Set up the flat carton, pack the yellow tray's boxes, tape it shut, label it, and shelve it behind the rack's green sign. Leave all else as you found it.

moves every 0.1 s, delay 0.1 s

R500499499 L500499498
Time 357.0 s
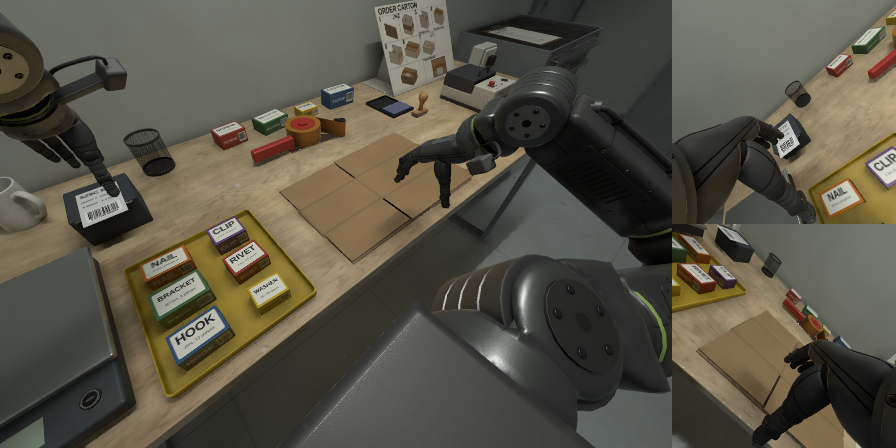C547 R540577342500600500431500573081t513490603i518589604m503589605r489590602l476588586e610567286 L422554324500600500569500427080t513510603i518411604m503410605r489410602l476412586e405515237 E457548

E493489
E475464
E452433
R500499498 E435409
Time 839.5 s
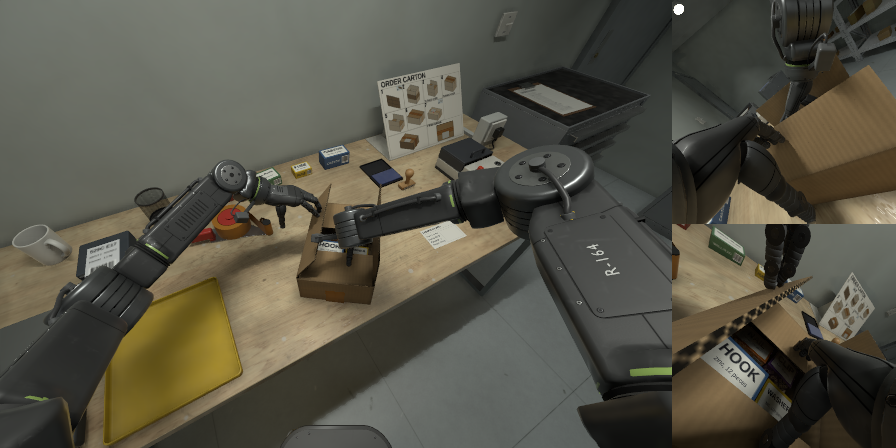C548 R512641357505600499512500599081t511469589i518610590m502610591r489611588l474605569e567555311 L481625364526596506406527478080t512510603i516416606m503411605r490410602l477412586e419593291 E500549

L519521495i503490496
Rt503500500m502499501 L516523496i504490496
L513523496
Rt504500500 L508523497
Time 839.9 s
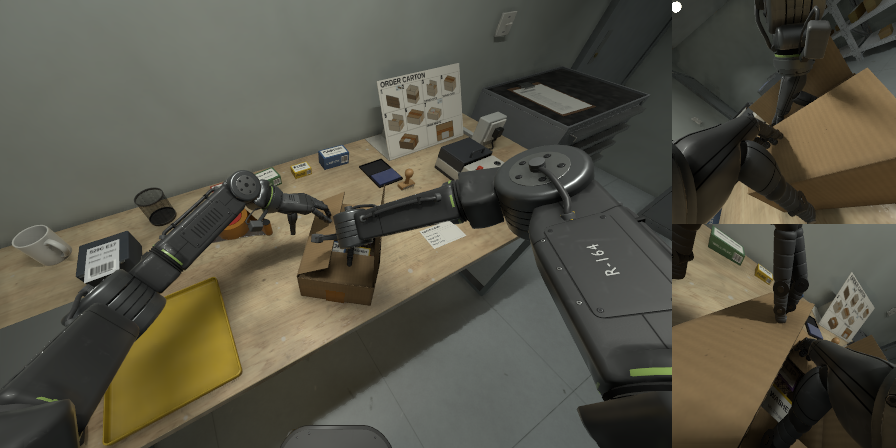C548 R512641357505600500512500599081t511469589i518610590m503611591r489611588l474605569e567555311 L487631363526596506406527478080t512510603i519408603m503412605r490410602l477412586e422596291 E500549

L505521497i500501500
L503519498i498504502m501498501
Rt504500501 L502515499
L502511499
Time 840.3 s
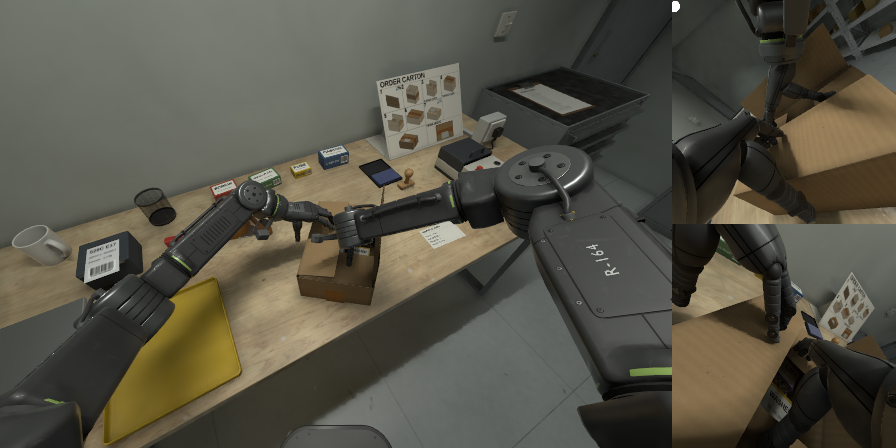C548 R512641357505600500512500599081t512469588i518610590m504611591r489611588l474605569e567555311 L488637363526596506406527478080t513510603i518410604m503410605r490410602l477412586e424598290 E500549

L502508499i500501500
L501505499
hold
Lm500502501
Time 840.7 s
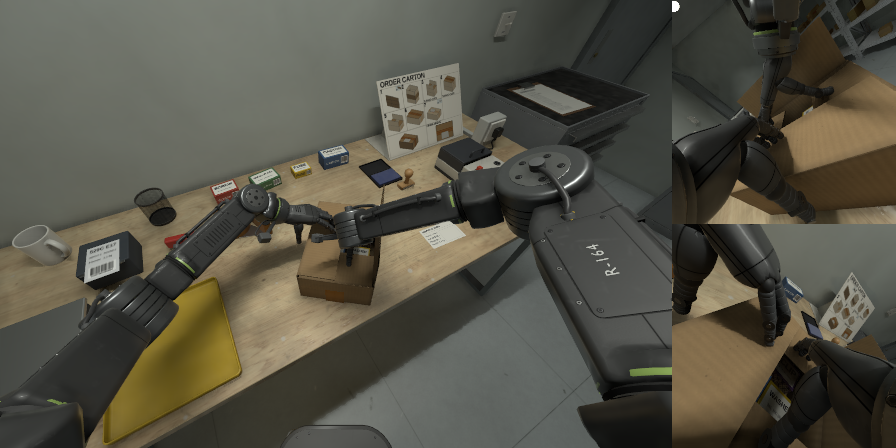C548 R512641357505600499512500599081t513469589i518610590m504611591r489611588l474605569e567555311 L488639363526596507406527478080t513510603i518411604m504408605r490410602l477412586e424598290 E500549

Rm500499500
Lm500503501
R500500498
R500496498
R500488499 Lm500504501
R500479499t503500500m500499501e502486501
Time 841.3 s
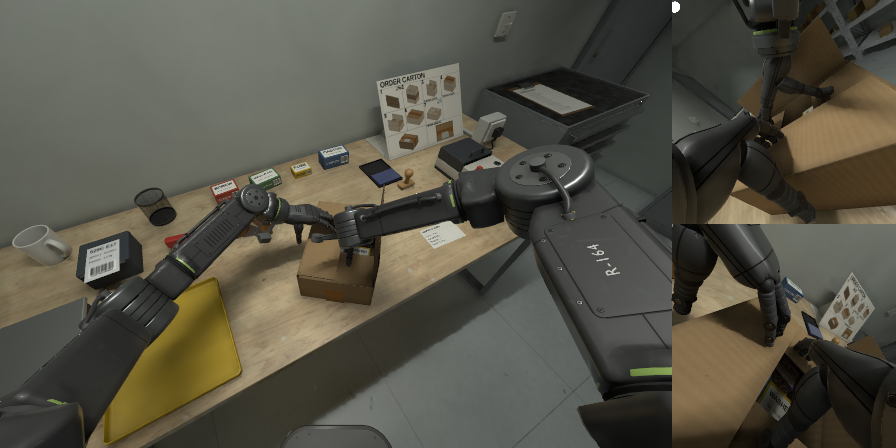C548 R512640357505600499512500599081t513469589i518610590m504611590r489611588l474605569e567554311 L488639363526596507406527478080t513510603i518411604m504408605r490410602l477412586e424598290 E500549

R501469500t501500500
R502457500501500502500t498500500m500500501 Lm500505501
R503447500501500504500m500501500e516467495
R503438499500500505500 Li499500500m500506501
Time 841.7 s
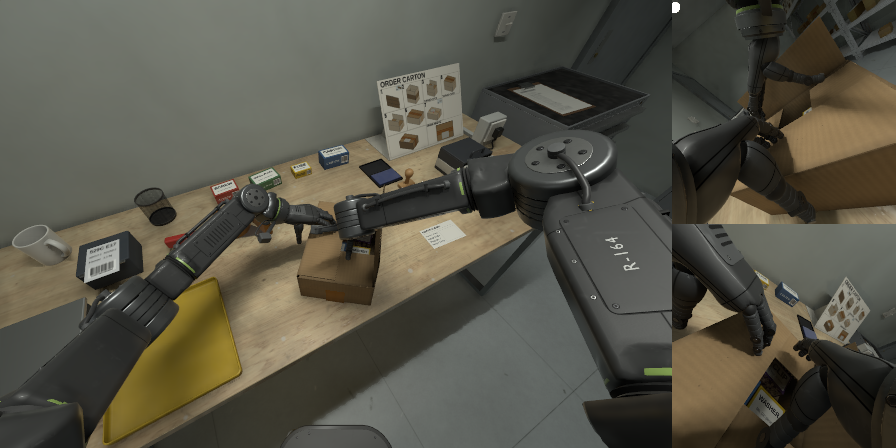C548 R512629357504600500512499599081t514469589i518610590m504610591r489611588l474605569e571546310 L488639363527596507406527478080t513510603i518411604m504408605r490410602l477412586e425598290 E500549

R504440498500500506500
R506453497500501506500 Lm499506502
R515470496501501508500 Li500501500
R531485495501501509500e541494483 Lm500507502
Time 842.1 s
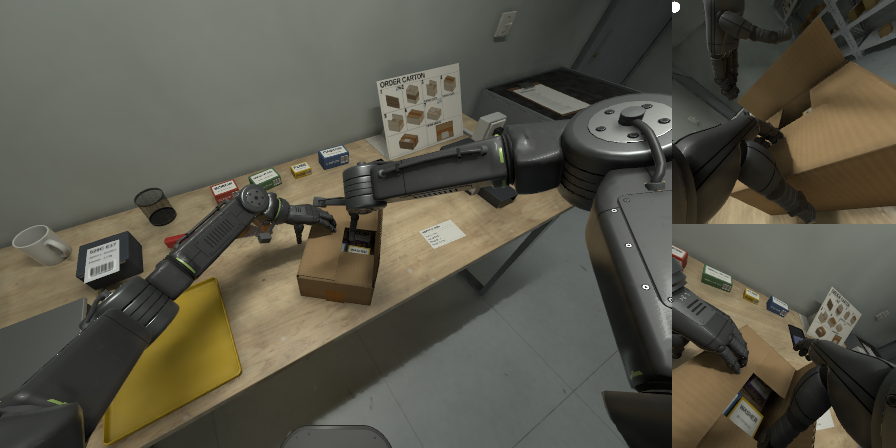C548 R513612357497600501513500599081t513469589i518610590m504611591r489611588l474605569e578537307 L488639363527596507406527478080t513510603i517411604m503409605r490410602l477412586e424598290 E500549

R548495494501500511500 Lm500507502
R561501494501500513500e564505467 Li500501501
R560505494501500512500 Li500500501m500508502
R547507496501500511500
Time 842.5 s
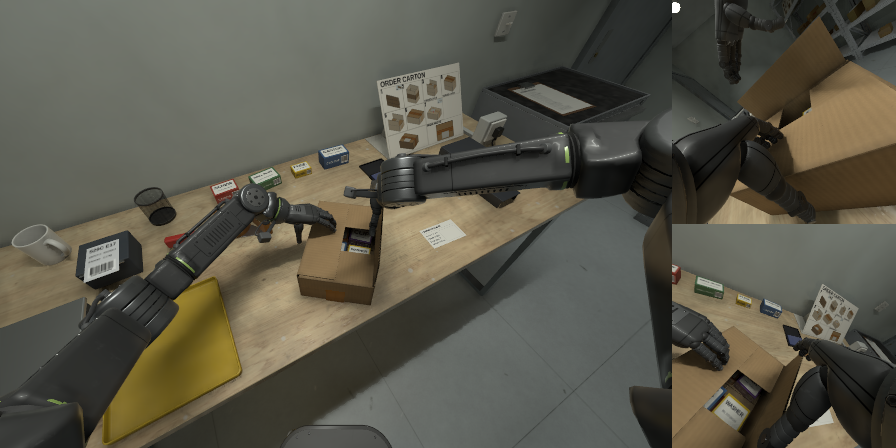C548 R528609355484599502513500599081t513469589i518610590m504611591r489611588l474605569e598538298 L488638363527596507406527478080t513510603i517411604m504409605r490410602l477412586e424598290 E500549

R529514497501500508500
R514527499 Lm500507502
R505536500
R501537500e494520507 Li500499500
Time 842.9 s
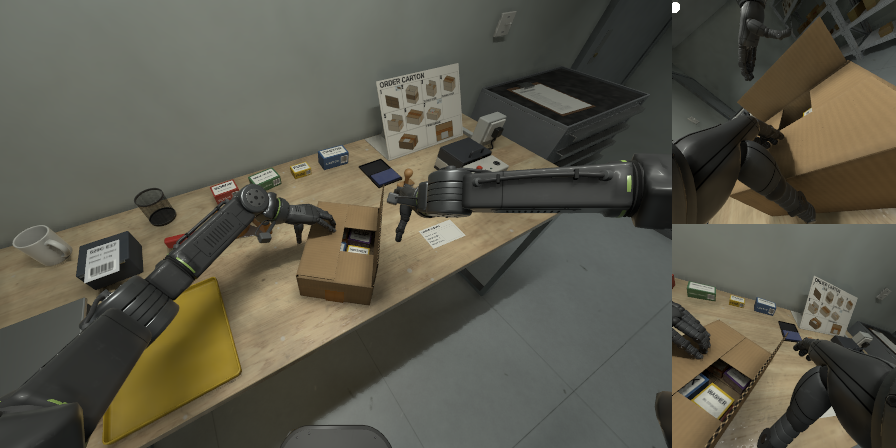C548 R537615355476597503513500599081t513469589i518610590m504611591r489611588l474605569e604544294 L488638363527596507406527478080t513510603i517412605m503410605r490410602l477412586e424598290 E500549

R496527500
R487511501 Li500499500
R478499503
R471495504500500499500 Lm500508501
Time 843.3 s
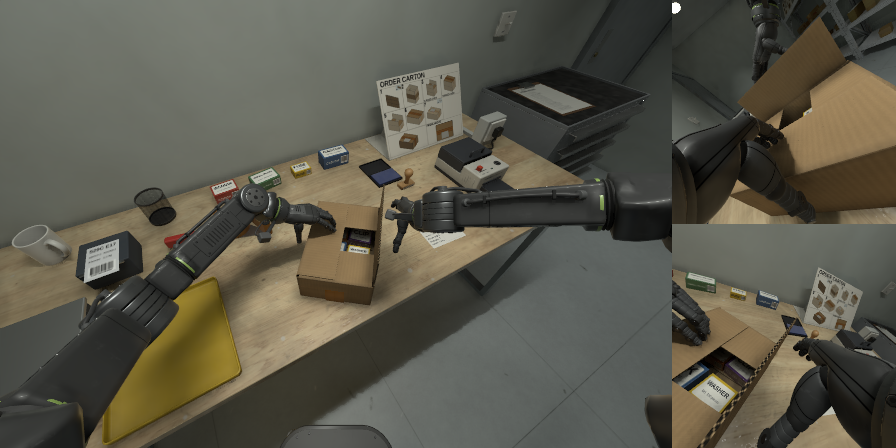C548 R535623355476597503513500599081t513469589i518610590m504611591r489611588l474605569e601547296 L488638363527596507406528478080t513510603i517411604m503410605r490410602l477412586e424598290 E500549

R469497504
R469501503500500499500
R470505503500500498500e472503517
R470509502500499497500
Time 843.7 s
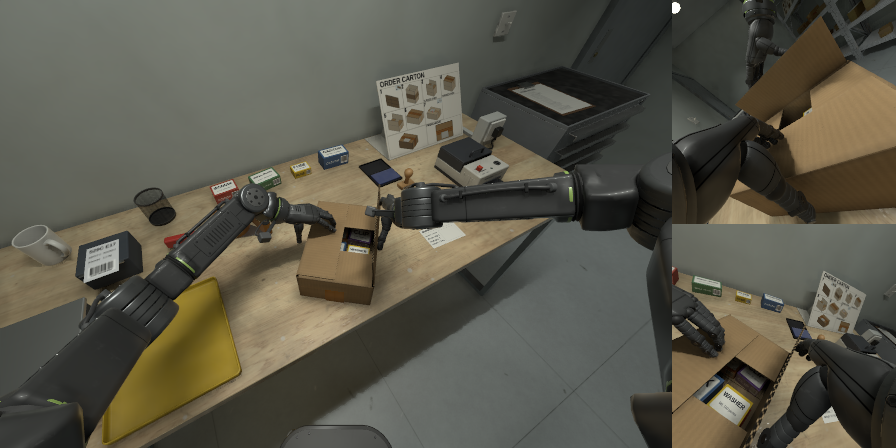C548 R526622357477597503514500599081t513469589i513611589m503611591r489611588l474605569e593548302 L488638363527596507406527478080t513510603i517412605m503411605r490410602l477412586e424598290 E500549

R470514502499499495500
R472519502499499494500i507498501
R476523502499499493500i508498502
R480526501499498492500t500500499i506497502 Lm500506502
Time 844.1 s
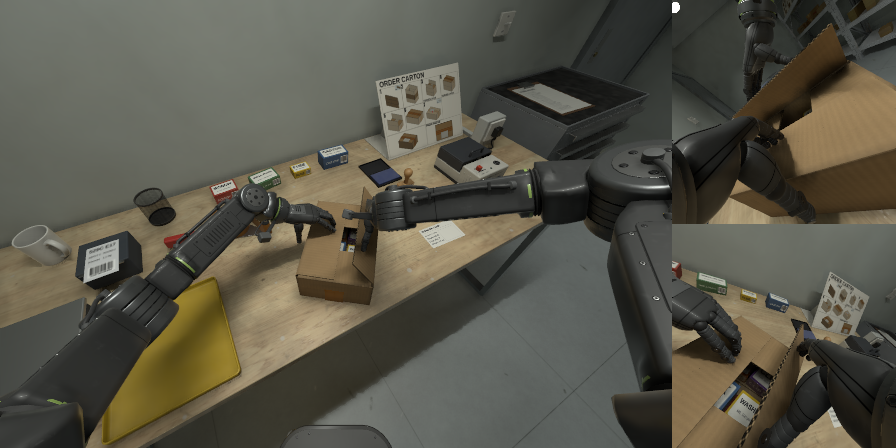C548 R518627358482598503514500599081t513469589i513612588m503611591r489611588l474605569e583550307 L488638363527596507406527478080t513510603i517412605m503411605r490410602l477412586e424598290 E500549

R485527500499498491500i507497503e471512510
R491526499499499491500i507496503
R495522499499499492500t499500500i506496503
R498517499498499494500i504496503m501498501 Li501498500
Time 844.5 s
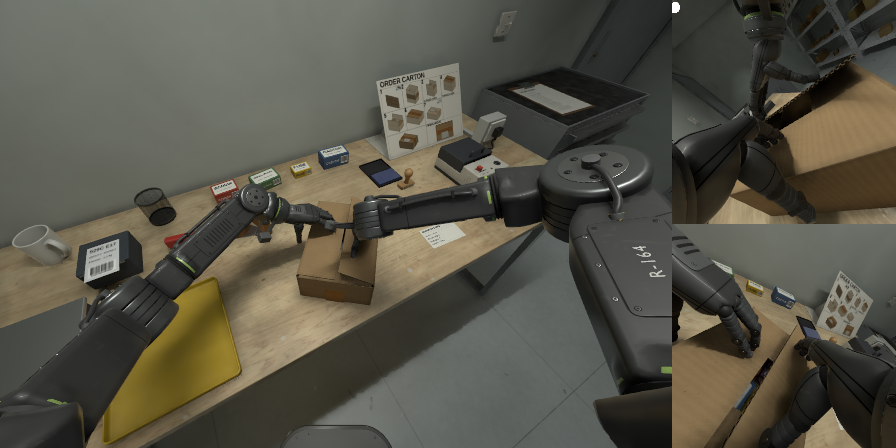C548 R514635358491600502514499599081t513469588i520611589m503612590r489611588l474605569e575554310 L488638363527596507406527478080t512510603i517412604m503410605r490410602l477412586e424598291 E500549

R500512499498499495500
hold
Rm500497502 Lm500508501
Ri500498502 Li499500500m500509501
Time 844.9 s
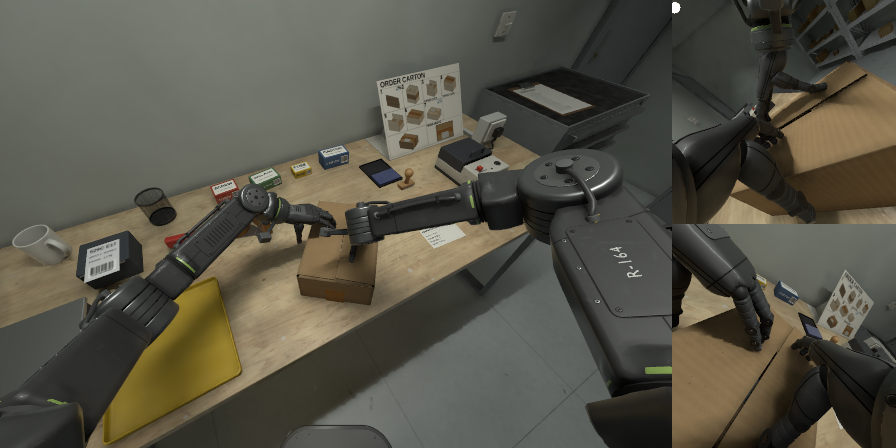C548 R514638358497600501513499599081t513469588i522609590m503613589r489611588l474605569e573555310 L489638363527596507406527478080t512510603i518410604m503409605r490410602l477412586e424598290 E500549

Rt499500501i499498502m500496503
hold
Rt499501501i498499501m500495503 Lt500498500i500506501m500508501r500503500l500501501
R501499499t497501501i497499501 L499501499t500493501i500512501m500510500r500509500l500505503
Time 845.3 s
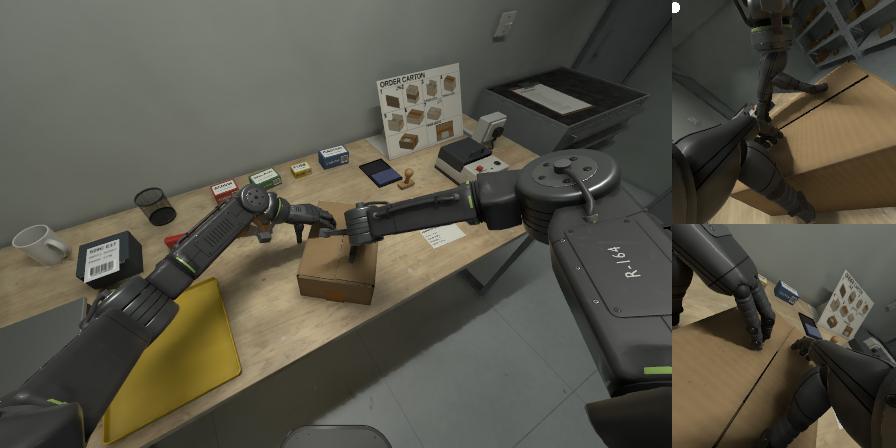C548 R514638358497600501513499599081t513468589i521609591m503612590r489611588l474605569e573555310 L489638363527596507406527478080t513510603i517410604m503410605r490410602l477412586e424598290 E500549

R502496498t497501500i497499500 L498497499t500488501i500516501m500513500r500513500l500509505
R503490498t499501500i496499500m500495503 L497490499t500485501i500515501m500514501r500513500
R504484498 L495484499t500487500i500508501m500514501r500512500l500510504
R506476497t501500500i497500500e509483498 L493478500t500495500i500507501m500512501r500506500l500508502e497495502
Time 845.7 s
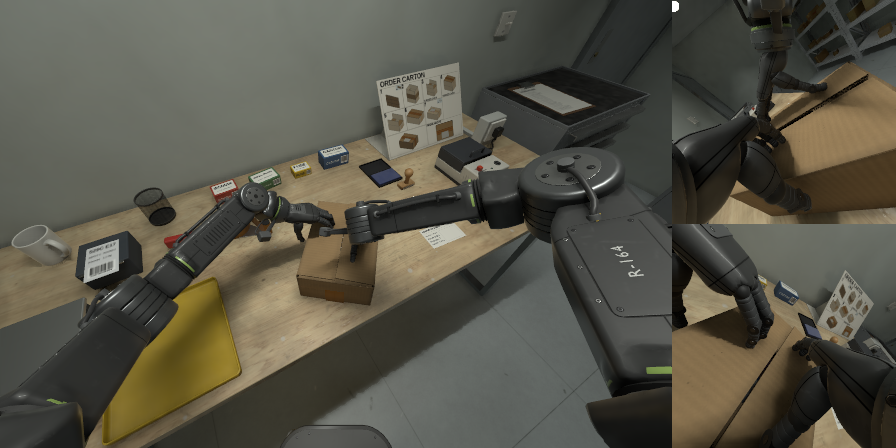C548 R514636357497600501513499599081t511469589i518609590m504611591r489611588l474605569e574553309 L488636363526596506406527478062t513497605i517424605m503420605r490424602l477420590e423597290 E500549

R509470497i498500500m500496502 L490473500t500496500i500506500m500505500r500504500l500503501e491489504
R513465497t501499500 L485470501i500505500m500505500l500503500
R516464497m500502499 L482468501i500499500m500501500
R516468496501500501500i501500500m500503498 L482472502498497499500t500492499i500501500m500503499
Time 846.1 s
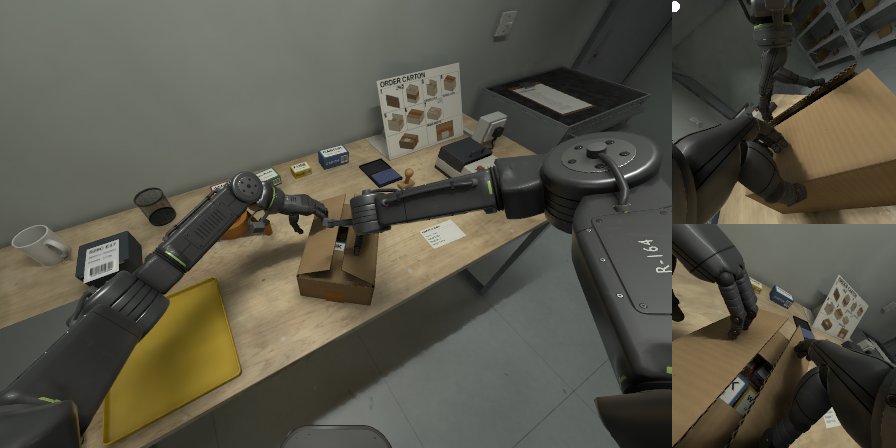C548 R517627357497600501513500599081t512469589i516609590m503607593r489611588l474605569e579546308 L485628363525597506406526478050t513492605i517429605m503429605r490429602l477427592e419594291 E500549

R515474496i502501500m500504498e518483492 L484477503496494497500t501486499i500505500m500504499
R514479496503499502500m500502499 L486483503493490495500t500499500i500501500m500501500
R513482496503499502500 L488486503491487493500t500505500i500501500
R512484496504498502500 L488488503490485492500i500498500
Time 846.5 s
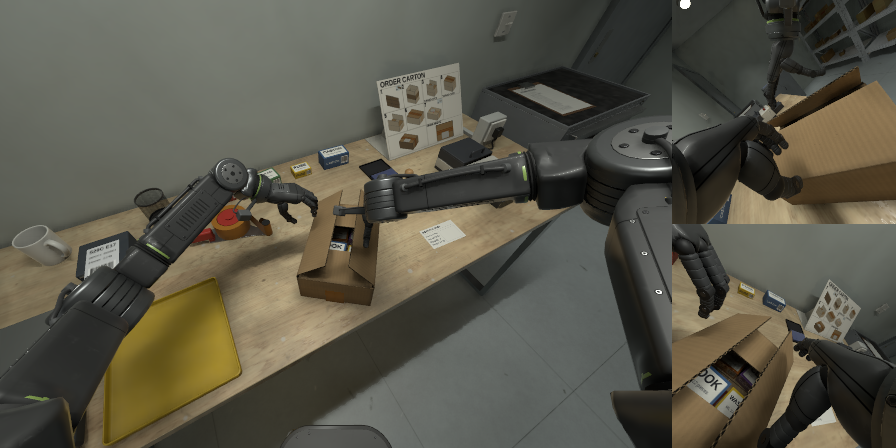C548 R522619356495600503513498599081t513469589i517610590m503611591r489611588l474605569e586542305 L479621364528596503409528470040t513484604i517431605m503431605r490429602l477428592e416592290 E500549

R511484497504499502500 L488489503490484492500t500505500m500499500
R511485498504499502500 L488488503490484492500
R510485498504499503500 L489488503491484492500
R511486499505498503500 L489489503490484492500
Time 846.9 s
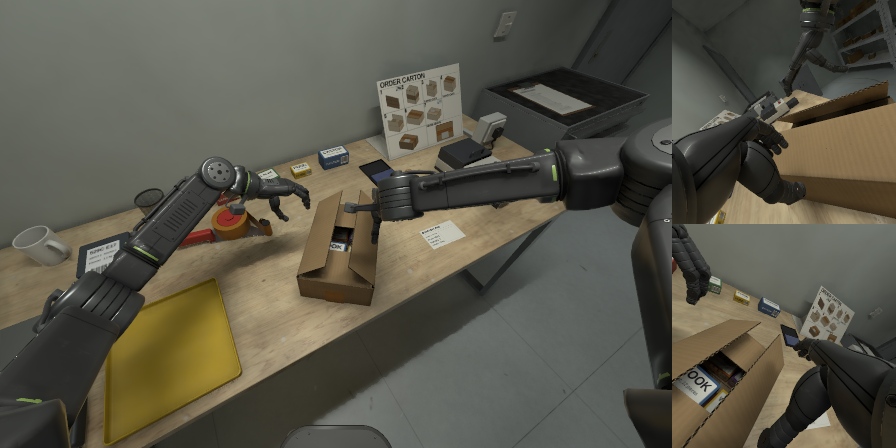C548 R525614355493599507511493599081t513469589i518610590m503611591r489611588l474605569e591540302 L476617366537593498419531451048t513491604i517430605m503430605r490429602l477428592e413593288 E500549

R510486498505498503500 L490490503490483492500
R510488498504498502500 L491491503490484492500
R510489497504499502500e512495491 L491492503490484492500
R510489497504499502500 L491492504490484492500
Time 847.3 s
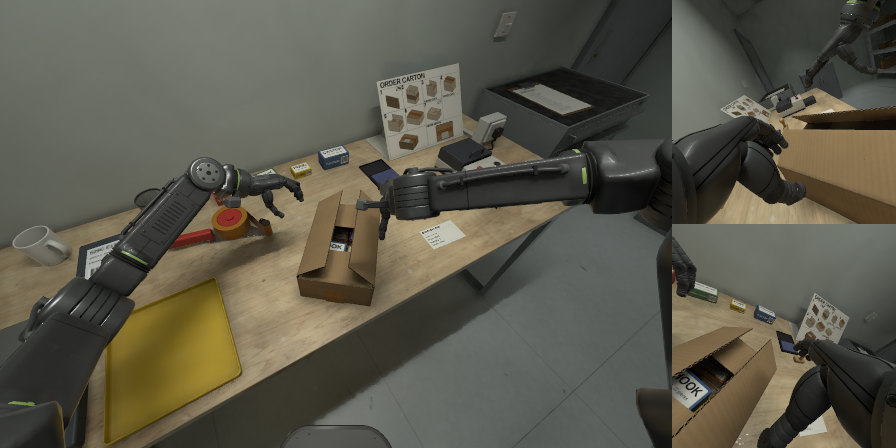C548 R528609356489599512509489599081t513469589i518610590m503611591r489611588l474605569e596539298 L473614367546589495432531433048t513491604i517430605m503430605r490429602l477428592e410593286 E500549

R509489497504499503500 L491493503490484492500
R509490497504499503500 L491493502491484492500
R509491497505499502500 L491494501491484492500
R509492497505499502500 L492495501490484492500
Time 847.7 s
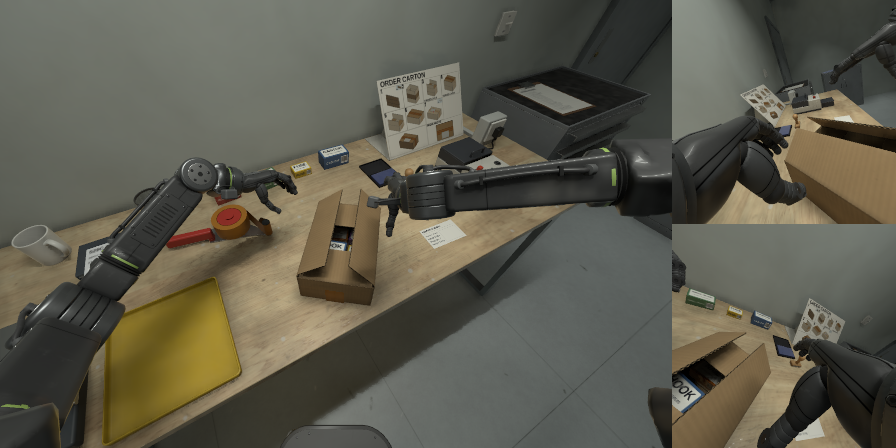C548 R531605355486598517509484598081t513469589i518610590m503611591r489611588l474605569e601538295 L470611368555584495449528419048t513491604i517430605m503430605r490429602l477428592e407593283 E500549

R508492497505498502500 L492496502490484492500
R508493498504498503500 L492496502490484492500
R507493498504498503500 L492496502490484492500
R507494497504499503500 L493496502490484492500e493498495
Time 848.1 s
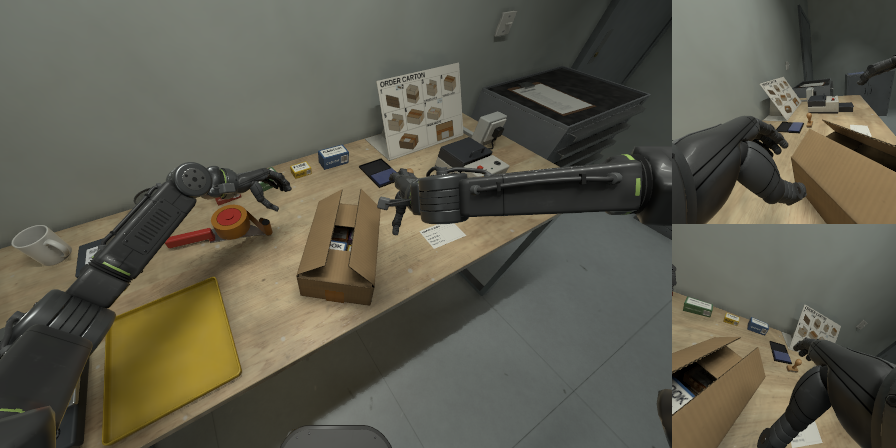C548 R534603355483596522507479598081t513469589i518610590m503611591r489611588l474605569e605539292 L467610370563578496467522408048t513491604i517430605m503430605r490429602l477428592e405593281 E500549

R507495497504499502500 L494496502490484492500
R506496498505499502500 L495497502490484492500
R506496498505498502500 L496497502490484492500
R506497499505498503500 L496498502490484492500
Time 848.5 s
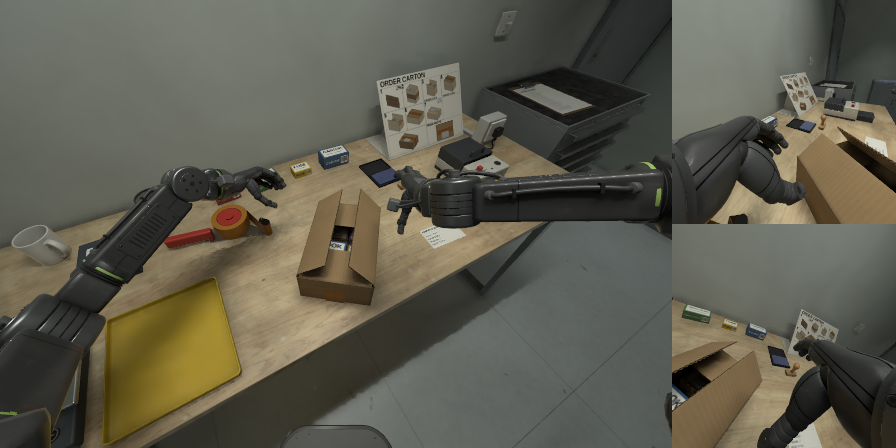C548 R536601355481595526507475596081t513469589i518610590m503611591r489611588l474605569e608540289 L466608371570571500486513402048t513491604i517430605m503430605r490429602l477428592e403593279 E500549

R506498499504499503500 L497499502491484492500
R505499499503499502500 L498499501492486494500
R503499499503499502500 L498499501494489495500
hold
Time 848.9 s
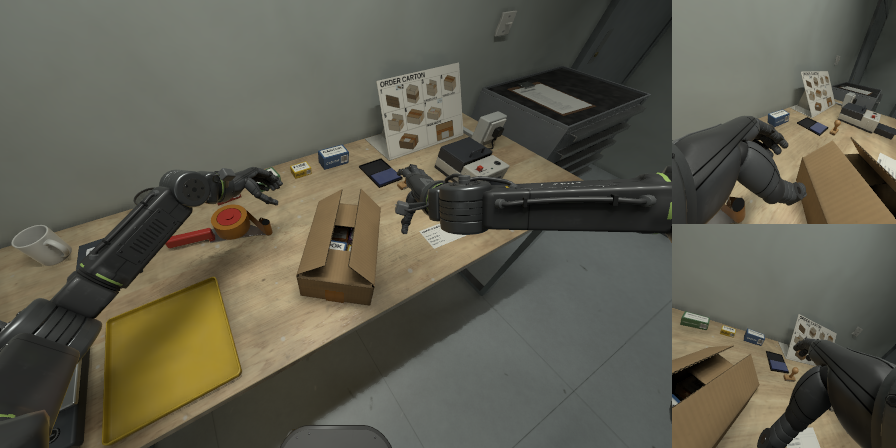C548 R538601355477593530506471595081t513469589i518610590m503611591r489611588l474605569e611542287 L465608372575566505504503400048t513491604i517430605m503430605r490429602l477428592e402594278 E500549

L499500499498497498500
L500500499
hold
hold
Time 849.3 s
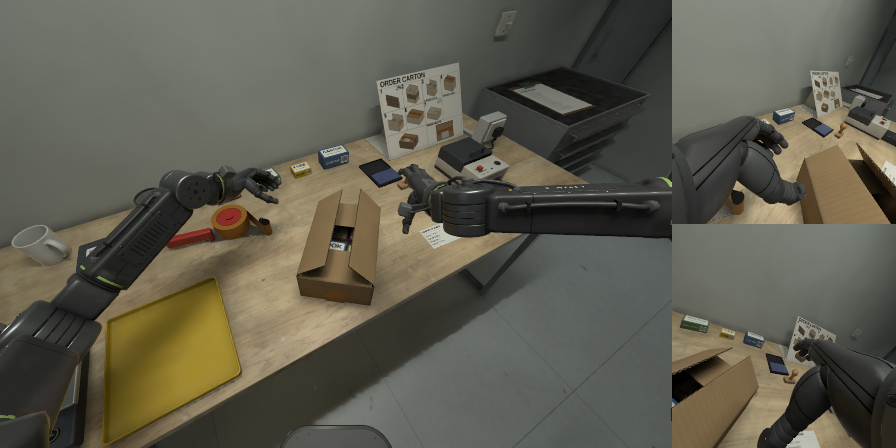C548 R538600355476592531506469595081t513469589i518610590m503611591r489611588l474605569e611542287 L464608372577564506508500400048t513491604i517430605m503430605r490429602l477428592e402594278 E500549

hold
hold
R499500498 L500499499
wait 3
R500499499
hold
hold
Ri500499500
Rt500504503i500495504m500498502r500499501
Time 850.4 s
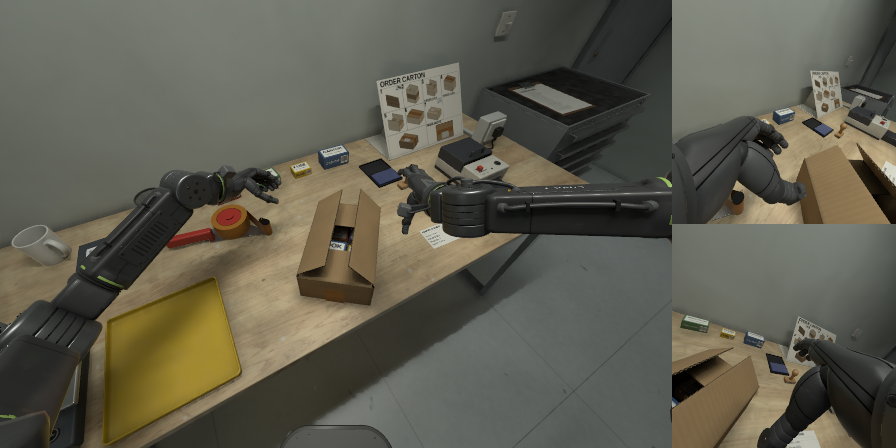C548 R538601355476592531506469595081t513469589i518610590m503611591r489611588l474605569e611542287 L464608372577564506508500400048t513491604i517430605m503430605r490429602l477428592e402594278 E500549

Rt500510508i500492507m500491507r500494505l501498503
Rt502516512i500485511m500486511r500487510l501493508
Rt500517511i500485510m500485511r500485511l502486513
Rt500512507i500490507
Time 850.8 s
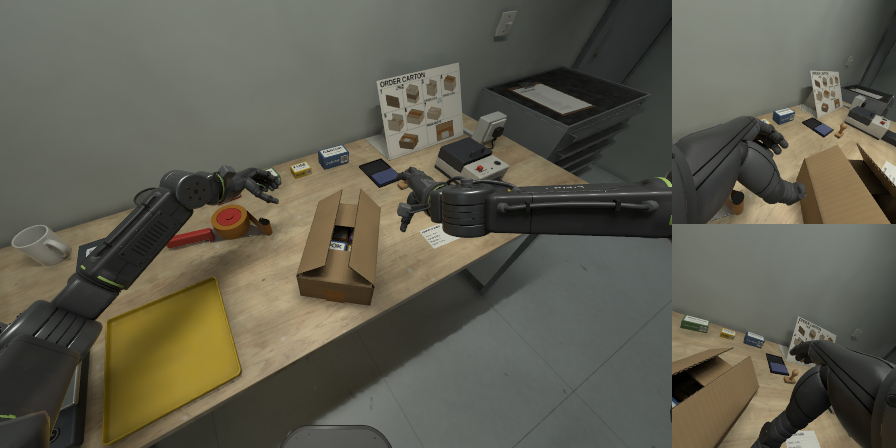C548 R538601355476592531506469595081t514482600i518597600m503599601r489600596l475599577e611542287 L464608372577564506508500400048t513491604i517430605m503430605r490429602l477428592e402594278 E500549

Rt499507503i500492504m500491504r500493505l501489509
Rr500494503
Rr500495502
B500502501
